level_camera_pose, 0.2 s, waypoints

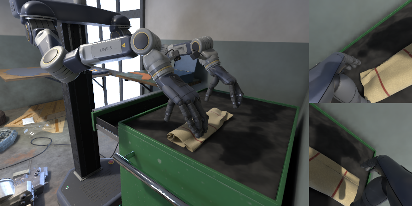R 87 210 418, 6 100 2, 75 -3 -66, 96, tips 15 -10 124, 21 103 125, 4 104 125, -13 104 122, -28 103 103. L 263 213 616, -1 100 -7, -75 4 66, 96, tips 15 10 123, 21 -103 125, 4 -104 125, -13 -104 122, -27 -99 105. Base. Camera 1233, 1 34 94, 100 -3 0
R522552354506600502575497434096t500500500i500500500m500500500r500500500l500500500 L566553404499600493425504566096t500500500i500500500m500500500r500500500l500500500 B500500500

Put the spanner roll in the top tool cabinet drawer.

R521553354506600502575497434096 L566553404499600494425503566096t500500501i500499500l499497498
